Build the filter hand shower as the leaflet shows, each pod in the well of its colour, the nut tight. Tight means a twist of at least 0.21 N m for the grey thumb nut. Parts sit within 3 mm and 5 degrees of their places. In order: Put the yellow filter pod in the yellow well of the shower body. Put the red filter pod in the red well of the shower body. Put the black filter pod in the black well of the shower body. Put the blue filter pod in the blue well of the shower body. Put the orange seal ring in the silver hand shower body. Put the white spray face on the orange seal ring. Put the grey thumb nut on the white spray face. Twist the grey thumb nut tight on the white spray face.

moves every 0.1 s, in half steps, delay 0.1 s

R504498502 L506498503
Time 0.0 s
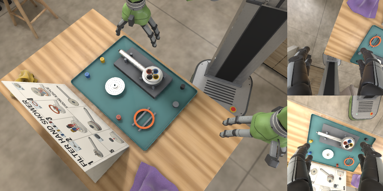C568 R496660379500600500593500463126t518426647i518574647m482574647r482426647e563625406 L576648278500600500407500537126t518574647i518426647m482426647r482574647e629612328

B500498500
B499491500
B499482500
B498473500
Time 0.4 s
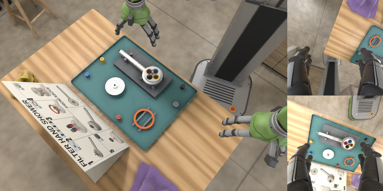C568 R494660380500600500593500463126t518426647i518574647m482574647r482426647e562625407 L575648278500600501407500537126t518574647i518426647m482426647r482574647e628612328

B497464500
B497457500
B497452499
B496448499
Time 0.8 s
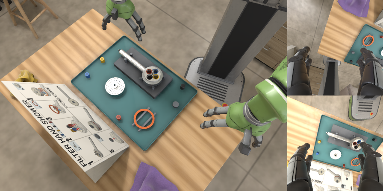C568 R479660387500600500593500463126t518426647i518574647m482574647r482426647e549625413 L560648286500600500407500537126t518574647i518426647m482426647r482574647e615612334

R502498500 L504498502 B496446500
B496445500
B496446500
B496448500
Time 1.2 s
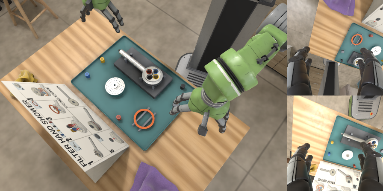C568 R458660398500600500593500463126t518426647i518574647m482574647r482426647e528625423 L538648296500600500407500537126t518574647i518426647m482426647r482574647e594612344

B496451500
B497456499
B498463499
B498472500
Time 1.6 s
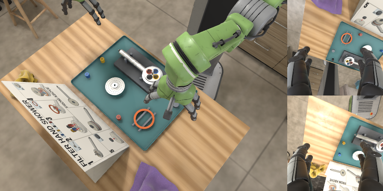C568 R440660407500600500593500463126t518426647i518574647m482574647r482426647e510625432 L520648305500600500407500537126t518574647i518426647m482426647r482574647e576612354

B498480500
B499489500
hold
hold
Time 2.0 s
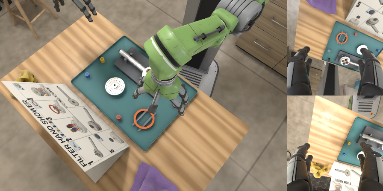C568 R433660410500600500593500463126t518426647i518574647m482574647r482426647e502625437 L513648308500600500407500537126t518574647i518426647m482426647r482574647e568612358

hold
hold
hold
hold
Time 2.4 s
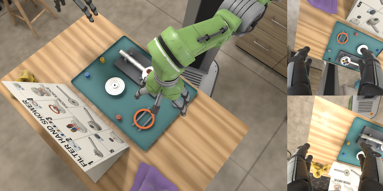C568 R434660410500600500593500463126t518426647i518574647m482574647r482426647e502625436 L515648308500600500407500537126t518574647i518426647m482426647r482574647e567612358

hold
hold
hold
hold
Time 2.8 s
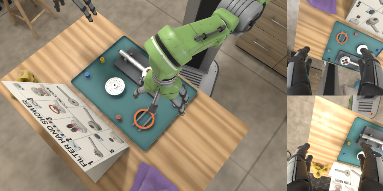C568 R434660410500600500593500463126t518426647i518574647m482574647r482426647e501625437 L514648308500600500407500537126t518574647i518426647m482426647r482574647e567612358

R513516489500496500500t500503500i500498500m500498500r500502500 L522496496
R520538476500488500500t500508500i500492500m500492500r500508500 L539496490
R534568459500472500500t500512500i500488500m500488500r500512500 L562496480
R543588446500456500500t500510500i500489500m500489500r500511500e525562488 L581494471
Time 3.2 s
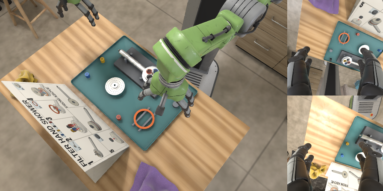C568 R436666406500600500595500469120t518432647i518568647m482568647r482432647e503628436 L519647306500600500407500537126t518574647i518426647m482426647r482574647e570612357

R552594439500448500500t500508500i500489500m500489500r500511500 L596494467
R552594437498446502500t500506500i500489500m500489500r500511500 L604494466
R550598438498446502500t500505500i500489500m500489500r500511500e529552491 L604498464
R544598440498446502500t500505500i500489500m500489500r500511500 L600500461
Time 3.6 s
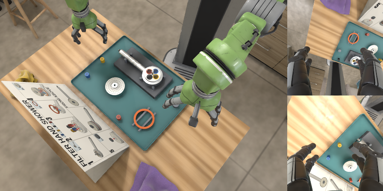C568 R446686393500600501600499506095t518443647i518554647m482554647r482446647e509641434 L539646299499600500407500537126t518574647i518426647m482426647r482574647e581612356

R535586451498450500500t500507500i500489500m500489500r500511500 L598502461
R525568466498458500500t500508500i500489500m500489500r500511500 L596502461
R516544481498474502500t500509500i500489500m500489500r500511500 L592502462
R509526493498488502500t500509500i500488500m500488500r500512500 L589504468
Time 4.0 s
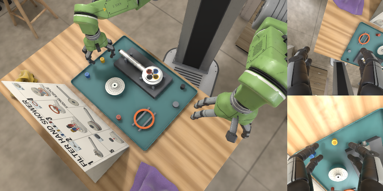C568 R453704383501600501592499538074t518451647i518541647m482541647r482459647e512648432 L559647290500600500407500537126t518574647i518426647m482426647r482574647e593612354

R504510498t500509500i500488500m500488500r500512500 L570502479
R502502502t500508500i500488500m500488500r500512500 L551500487
Rt500511500i500494500m500494500r500506500 L527498494
Rt500512499i500495499m500495499r500505499
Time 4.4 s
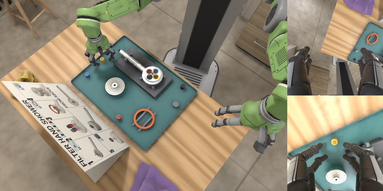C568 R453706383500600500591500541049t518462647i518528647m482528647r482472647e513650432 L572648285500600500407500537126t518574647i518426647m482426647r482574647e600612352

Rt500512500
Rt500507498i500486496m500486496r500514496
Rt500501500i500499500m500499500r500501500 L502498502
Rt500504499i500497499m500497499r500503499
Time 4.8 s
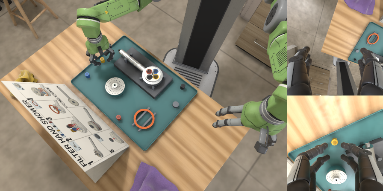C568 R453706383500600500591500541032t518474646i518523646m482523646r482477646e513650432 L572648285500600500407500537126t518574647i518426647m482426647r482574647e600612352

Rt500501501i500505502m500505502r500495502 L504498502
hold
Ri500503501m500503501r500497501
hold
R502498502
L504496504
